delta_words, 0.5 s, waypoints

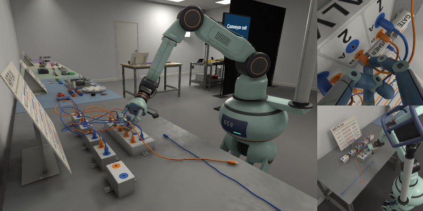R -126 318 707, -31 54 -78, -19 -84 -50, 14, tips 0 28 101, 9 1 143, -8 0 142. Base. Camera 390, 0 30 95, 100 -1 0

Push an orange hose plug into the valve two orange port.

R left 1 down 13 tipaway 1 tipright 1 open 6t500500501i479495486m521495486 B500500500
